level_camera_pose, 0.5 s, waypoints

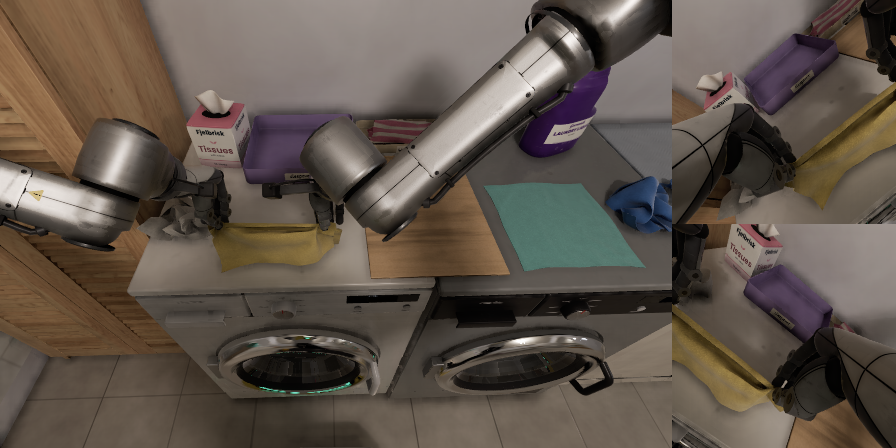R -19 445 390, 0 100 -8, -9 8 99, 0, tips 18 47 132, 25 61 135, 7 60 135, -11 57 131. L -215 445 391, 0 100 -8, -10 -8 -99, 0, tips 18 -47 132, 25 -61 135, 6 -59 135, -11 -56 131. Base. Head 0 49. Camera 554, 0 75 66, 100 0 0
R495611347500600492491508599000t500500500i500500500m500500500r500500500 L446611348500600492490492401000t500500500i500500500m500500500r500500500 B500500500 E500500

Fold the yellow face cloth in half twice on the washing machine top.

R495608343500599489491511599000t501512495i498489496m500496498r500499500 L446608343499599489490489401000t501488495i498510496m500504498
